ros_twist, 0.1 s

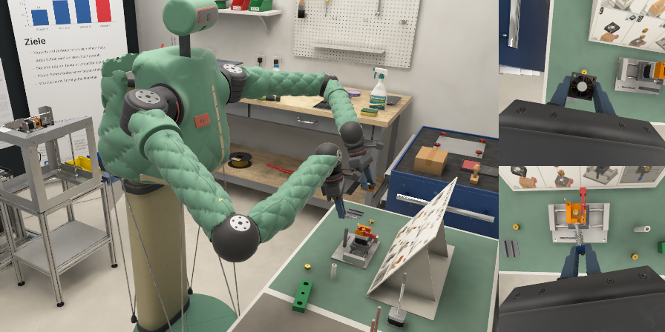R 652 63 142, 30 6 -95, 22 -97 1, 14. L 668 305 151, 43 -4 -90, -9 -100 0, 41. Base. Camera 1040 -1223 900, -46 79 -41, 86 51 1

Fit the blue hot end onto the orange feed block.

right_twist: {linear: {x: 0.026, y: 0.020, z: -0.029}, angular: {x: 0.04, y: -0.02, z: -0.39}}
right_gripper: {position: 0.009}
left_twist: {linear: {x: 0.000, y: 0.000, z: 0.000}, angular: {x: 0.00, y: 0.00, z: 0.00}}
left_gripper: {position: 0.035}
cmd_vel: {linear: {x: 0.000, y: 0.000}, angular: {z: 0.00}}
